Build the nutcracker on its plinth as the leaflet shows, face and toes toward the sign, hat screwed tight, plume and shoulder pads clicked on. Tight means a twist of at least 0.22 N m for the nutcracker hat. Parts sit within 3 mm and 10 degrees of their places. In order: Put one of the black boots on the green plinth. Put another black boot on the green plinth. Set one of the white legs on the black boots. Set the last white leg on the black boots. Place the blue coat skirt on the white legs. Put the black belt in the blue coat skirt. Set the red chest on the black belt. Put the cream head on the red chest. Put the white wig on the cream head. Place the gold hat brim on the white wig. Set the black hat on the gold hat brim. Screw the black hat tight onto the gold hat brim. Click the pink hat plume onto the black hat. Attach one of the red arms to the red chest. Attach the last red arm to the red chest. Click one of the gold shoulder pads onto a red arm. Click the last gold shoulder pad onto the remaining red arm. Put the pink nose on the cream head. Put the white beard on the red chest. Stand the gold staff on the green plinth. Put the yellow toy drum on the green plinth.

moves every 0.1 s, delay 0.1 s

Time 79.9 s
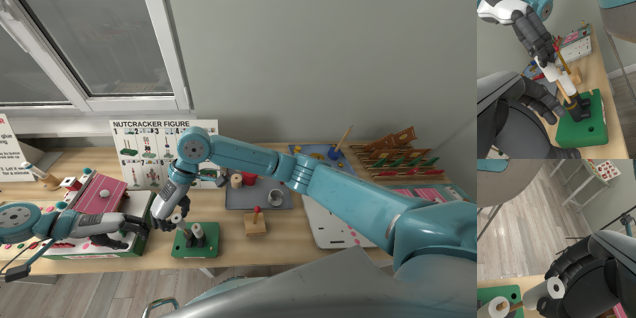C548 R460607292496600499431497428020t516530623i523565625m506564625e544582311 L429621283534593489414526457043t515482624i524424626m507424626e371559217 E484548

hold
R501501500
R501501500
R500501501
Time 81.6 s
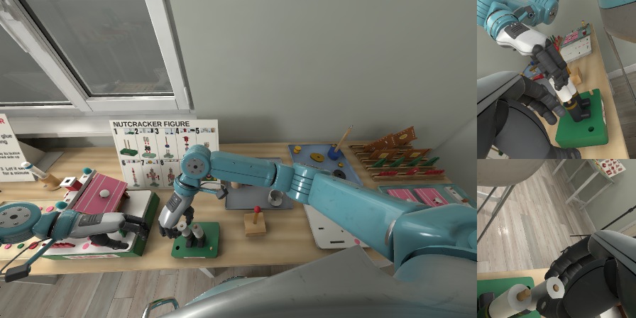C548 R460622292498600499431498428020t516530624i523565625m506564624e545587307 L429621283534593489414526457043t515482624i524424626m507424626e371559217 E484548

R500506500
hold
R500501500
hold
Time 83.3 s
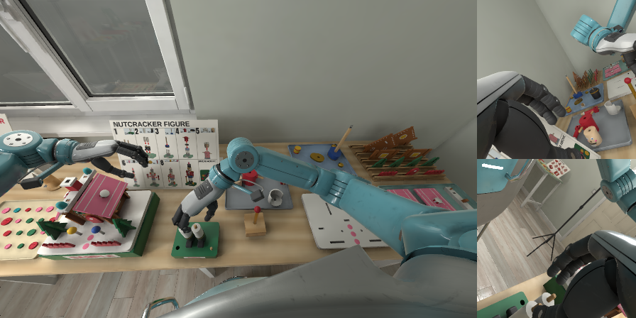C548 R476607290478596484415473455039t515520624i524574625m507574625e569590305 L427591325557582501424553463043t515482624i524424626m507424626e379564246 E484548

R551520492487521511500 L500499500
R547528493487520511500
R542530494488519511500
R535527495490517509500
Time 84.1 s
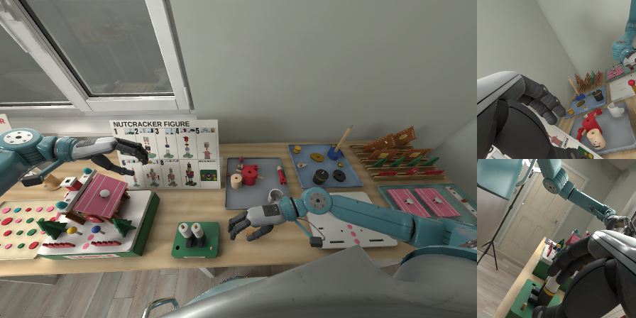C548 R504621286447582476416446503040t515519624i524575625m507574625e614587271 L427591325558582501425554462043t515482624i524424626m507424626e380564248 E484548

R500500500 B500499500
L500500500 B498494500
B495485500
B493475500
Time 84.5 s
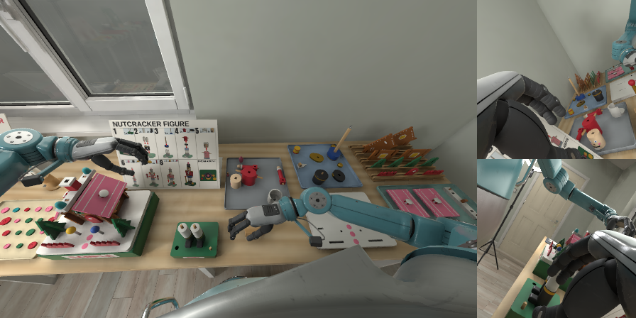C548 R504621286448582476415447503040t515519624i524575625m507574625e614587271 L427591325558582501425554462043t515482624i524424626m507424626e380564248 E484548

B490465500
B487456500
B485449500
B483444501
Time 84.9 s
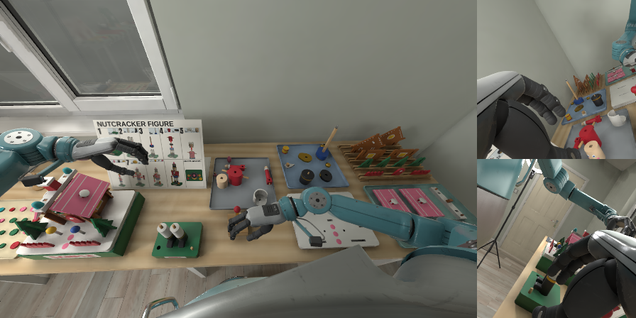C548 R504621286448582476415447503040t515519624i524575625m507574625e611587271 L427591325558582501425554462043t515482624i524424626m507424626e377564248 E484548

B482440501
B482438500
B482438500
B482439500
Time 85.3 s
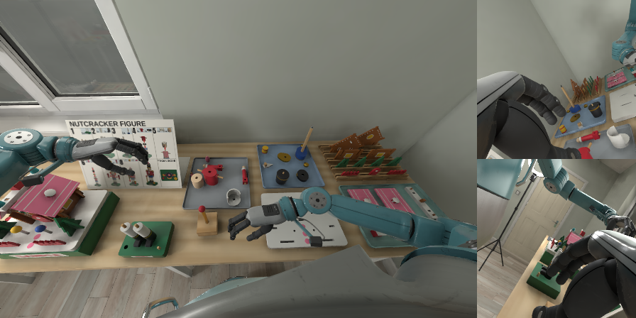C548 R504621286448582476415447503040t515519624i524575625m507574625e610587272 L427591325558582501425554462043t515482624i524424626m507424626e376564248 E484548

B483442500
B485447501
B487454501
B489462500
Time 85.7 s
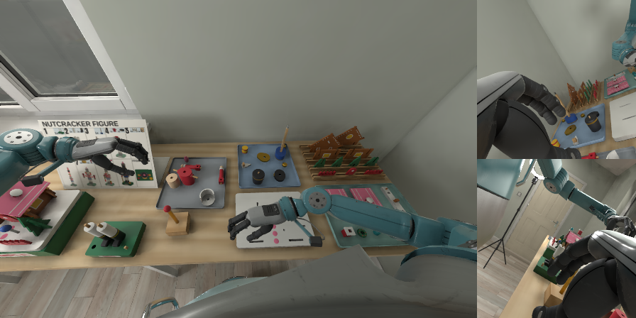C548 R504621286447582476416447503040t515519624i524575625m507574625e611587271 L427591325557582501424554462043t515482624i524424626m507424626e377564248 E484548

B491471500
B494480500
B497491500
hold
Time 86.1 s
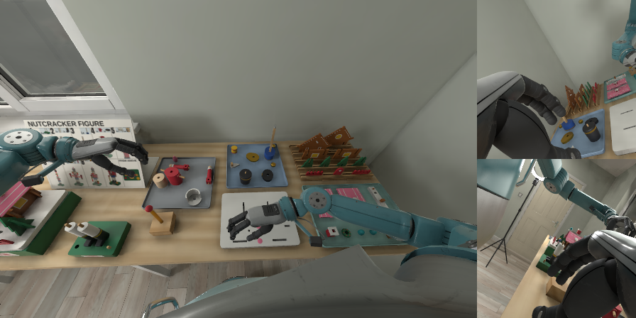C548 R503621286447582476416446503040t515519624i524575625m507574625e613587272 L427591325557582501424554462043t515482624i524424626m507424626e379564248 E484548

hold
hold
hold
hold
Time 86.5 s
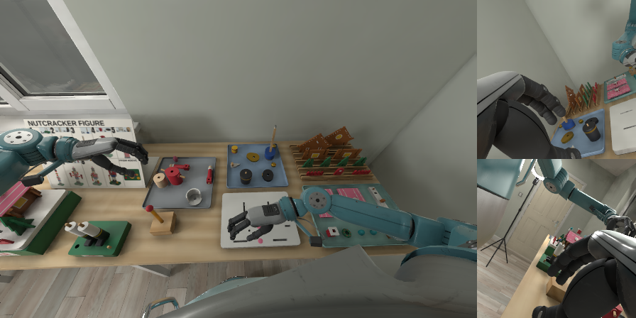C548 R504621286448582476415447503040t515519624i524575625m507574625e614587272 L427591325558582501425554462043t515482624i524424626m507424626e380564248 E484548

hold
hold
hold
R507500518503502497500t500498500i500501500m500502500 L494500484500506500500
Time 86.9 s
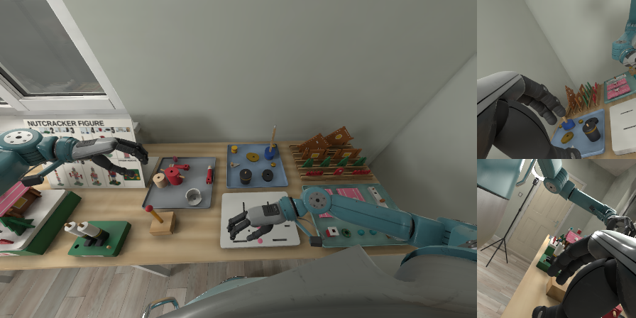C548 R504621286448582476415447503040t515519624i524575625m507574625e614587272 L427591325558582501425554462043t515482624i524424626m507424626e380564248 E484548

R513501537507504494500t500493500i500507500m500508500 L487500468500513500500
R516501546509504493500t500487500i500513500m500513500 L482501460500516500500
R516501548509504492500t500487500i500513500m500513500 L482501458500517500500
R518501549510505492500 L483500459500517500500
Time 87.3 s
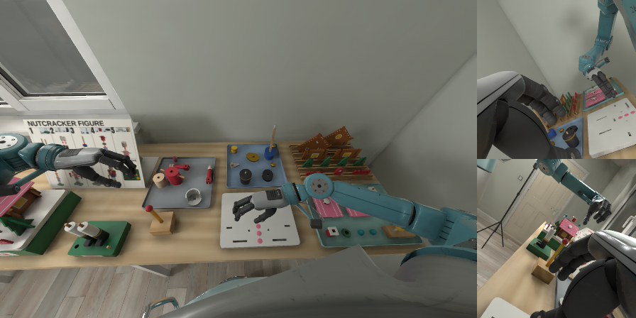C548 R509622302454588487412453502058t515510624i524584625m507584625e615584275 L421591312557582492419554477043t515482624i524424626m507424626e378564244 E484548

R518500550510505492500i500503500 L486500464500515500500
R517500550510505492500 L491501478499509500500
R515501550510505492500
R516501550509505492500
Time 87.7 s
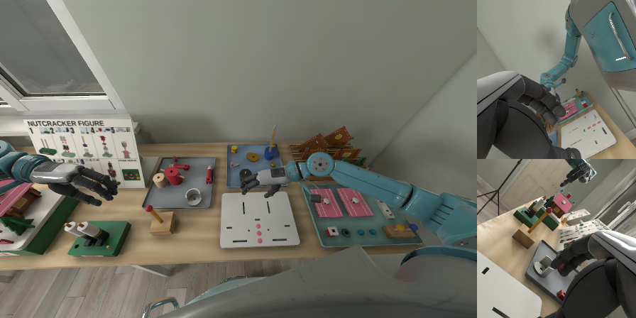C548 R517622324464593503407464503070t515504624i524589625m507590625e614581282 L416591299555582482416554491043t515482624i524424626m507424626e376563239 E484548

R517501549509505492500
R517501549510505492500
R517501549510505492500
R517501549510505491500
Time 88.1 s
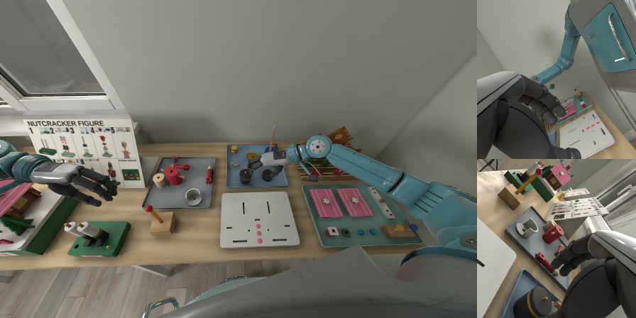C548 R524623346475595518404474505070t515504624i524589625m507590625e610581288 L417591299555582482416554491043t515482624i524424626m507424626e376563239 E484548

R517502549510505491500
R516502549510505492500
R516501550510505492500
R516502550510505492500
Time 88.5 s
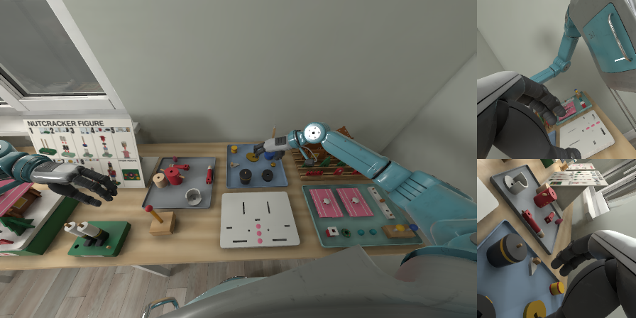C548 R532624368489594533402485509070t515504624i524589625m507590625e604581295 L417591299555582482416554491043t515482624i524424626m507424626e376563239 E484548

R516504550510505492500
R516507549510505492500
R515510545510505492500
R510519530509504493500
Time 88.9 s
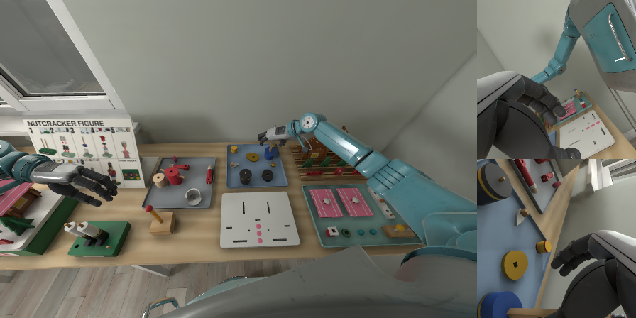C548 R539626390502589546401495515070t515504624i524589625m507590625e595580302 L417591299555582482416554491043t515482624i524424626m507424626e376563239 E484548

R505526514506503495500
R502519504504502497500
R501507501
hold
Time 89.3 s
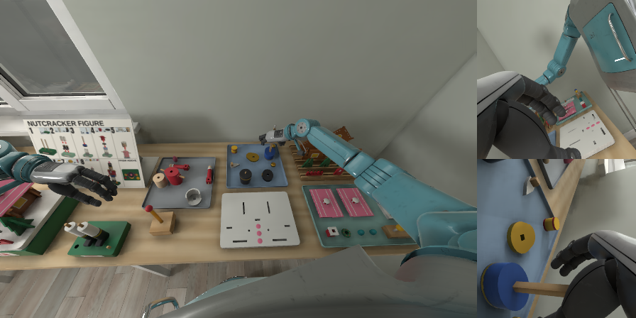C548 R542633396509585552402500518070t515504624i524589625m507590625e589582305 L417591299555582482416554491043t515482624i524424626m507424626e376563239 E484548

hold
R499510500500501500500
R498521500
R498526499500501500500
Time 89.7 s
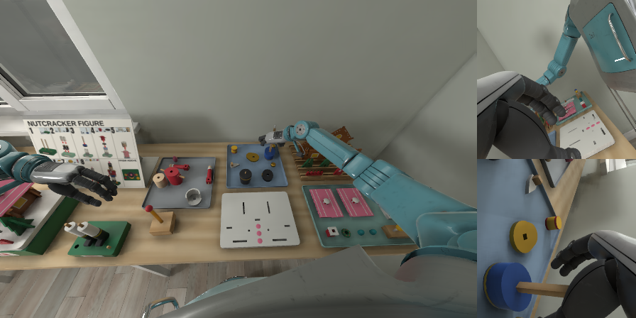C548 R541636396510585552402500519070t515504624i524589625m507590625e589583304 L417591299555582482416554491043t515482624i524424626m507424626e376563239 E484548

R498525499499502500500
R499523500
R499519500
R500513500
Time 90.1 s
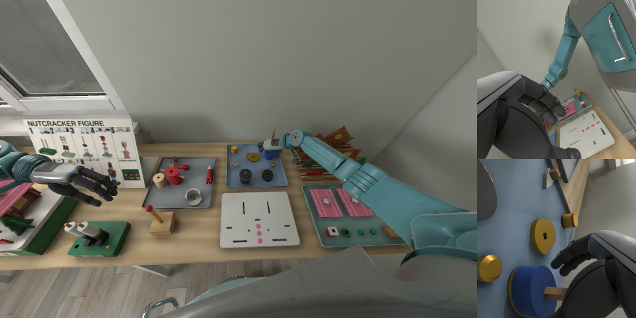C548 R541647396511585551402500521070t515504624i524589625m507590625e584586304 L417591299555582482416554491043t515482624i524424626m507424626e376563239 E484548

R500509500
hold
R500501500t500504500i500496500m500497500
R500501500t500510500i500491500m500491500
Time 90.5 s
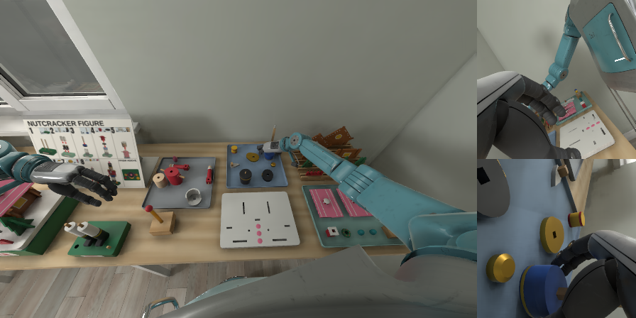C548 R541650396511585551402500521070t515504624i524589625m507590625e581587304 L417591299555582482416554491043t515482624i524424626m507424626e376563239 E484548

Rt500513500i500487500m500488500
Rt500512500i500489500m500488500
Rt500504500i500498500m500499500
Rt500510499i499497500m500499500
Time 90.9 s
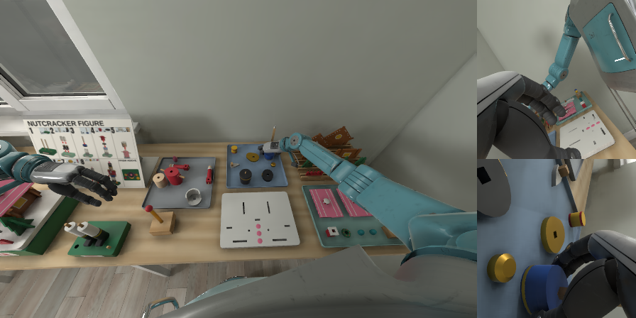C548 R541650396511585551402500521050t515514624i524578625m507579625e581587304 L417591299555582482416554491043t515482624i524424626m507424626e376563239 E484548

Rt501518497i499494499m500496499
R500497500t501518497i499492499m499493498
R500494500t502519497i499488498m499490498
R500491500m500489498
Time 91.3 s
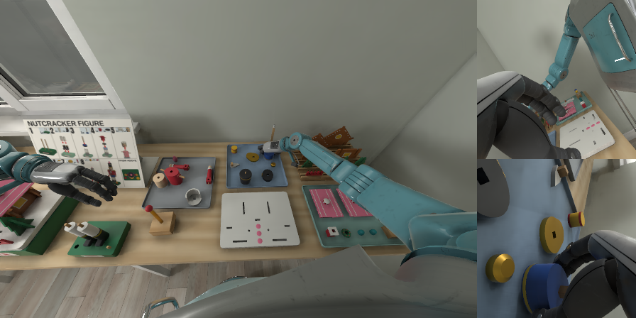C548 R541650396511585551402500521048t515516624i524580625m507580625e581587304 L417591299555582482416554490043t515482624i524424626m507424626e376563239 E484548

R500488500t501519497m500490498
R501487500
R500486500e509494500
R497480498e512492500
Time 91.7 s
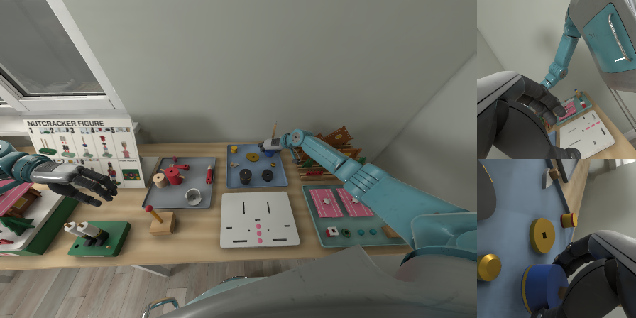C548 R541644396511585551402500521048t515516624i524579625m506579625e584586304 L417591299555582482416554491043t515482624i524424626m507424626e376563239 E484548

R494474494
R483473484
R472476475
R468479473
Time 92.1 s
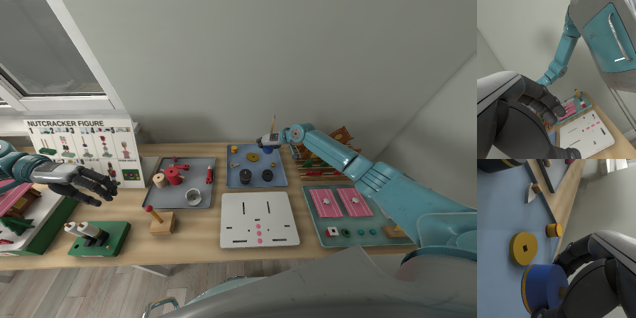C548 R536634391511585552402500521048t515516624i524579625m506579625e590583303 L417591299555582482416554491043t515482624i524424626m507424626e376563239 E484548

R472482476
R483490485
hold
hold
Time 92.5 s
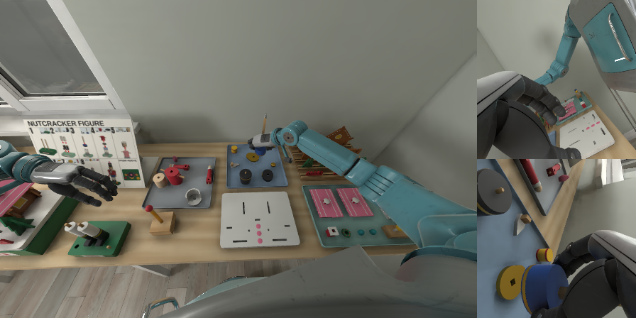C548 R526628383511585552402500521048t515516624i524579625m506579625e592584301 L417591299555582482416554491043t515482624i524424626m507424626e376563239 E484548

hold
B500501500
B501506500
B504515500
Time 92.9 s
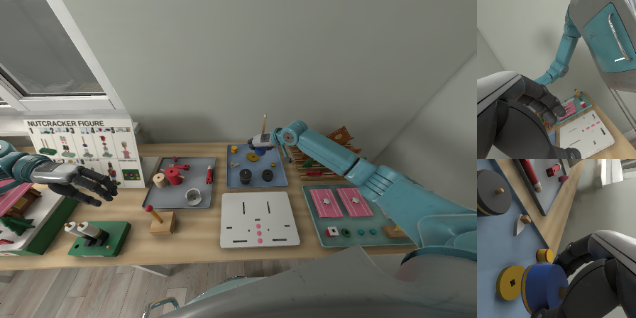C548 R526628383511585551402500521048t515516624i524579625m506579625e592584301 L416591299555582482416554491043t515482624i524424626m507424626e376563239 E484548

B507526500
L497501500 B510537500
B512546500
B513553500
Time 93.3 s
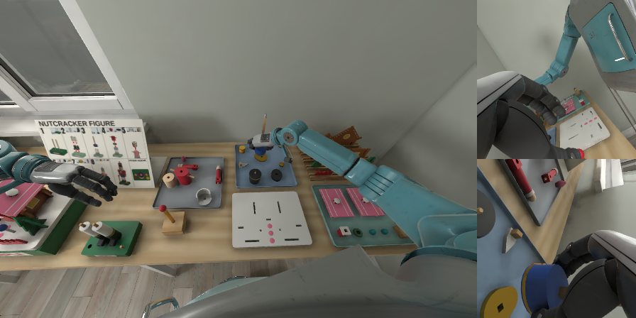C548 R526628383511585551402500521048t515516624i524579625m506579625e594584301 L416591299554582482416554490043t515482624i524424626m507424626e378563239 E484548

B514558501
B515561501
B516562500
B516562500
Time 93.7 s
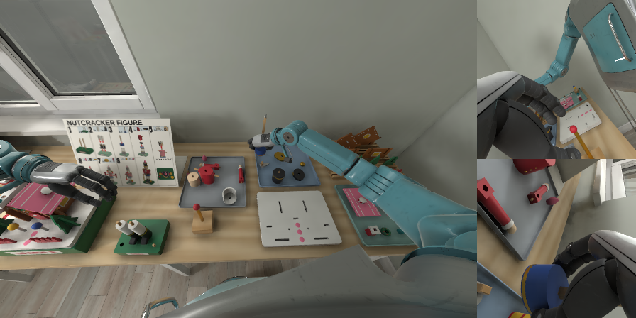C548 R526628383511585551402500521048t515516624i524579625m506579625e595584302 L417591299555582482416554491043t515482624i524424626m507424626e379563239 E484548

R500500500 B515559500
B513555500
B512548500
B510541500
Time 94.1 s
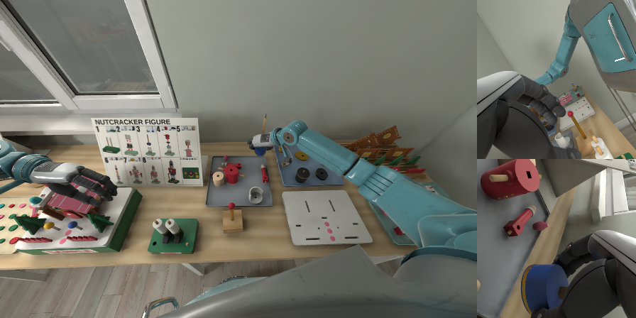C548 R526628383511585551402500521048t515516624i524579625m506579625e595584302 L417591299555582482416554491043t515482624i524424626m507424626e379563239 E484548

B508532500
B506521500
B503510501
hold
